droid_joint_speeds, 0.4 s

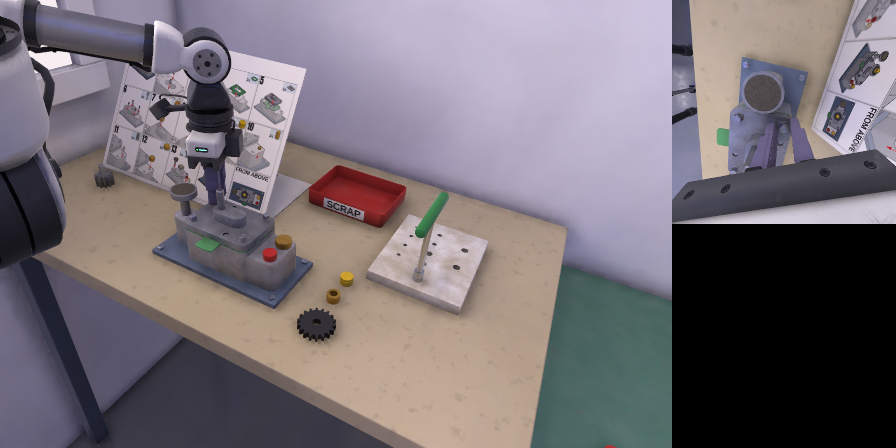R joints -78 101 97 124 85 78 -160, 622 118 102, -1 0 -100, 90 43 -1, 19. Torso joints 674. Base. Camera 124 -336 517, 74 34 -58, 46 -88 7

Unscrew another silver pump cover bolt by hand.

[-0.03, 0.03, -0.06, 0.02, -0.05, 0.02, 0.00, 0.83, 0.000, 0.000, 0.000, 0.000]
